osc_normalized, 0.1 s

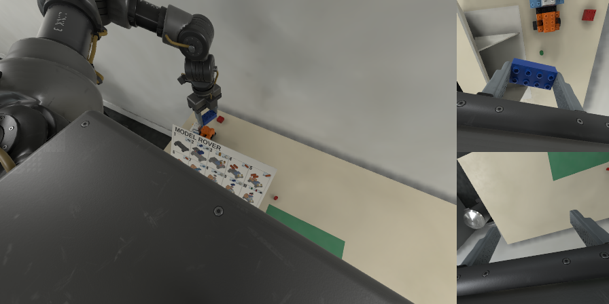R 357 -478 549, 0 0 -100, 0 100 0, 110. L 443 338 282, -1 0 -100, 97 -23 -1, 63. Base. Head 32 62. Camera 105 34 830, 40 25 -88, 53 -85 0

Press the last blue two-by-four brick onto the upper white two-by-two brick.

[0.000, 0.000, 0.000, 0.000, 0.000, 0.000, -1.00, 0.032, 0.102, -0.133, 0.002, -0.003, 0.080, 0.12, 0.000, 0.000, 0.000, 0.000, 0.000]
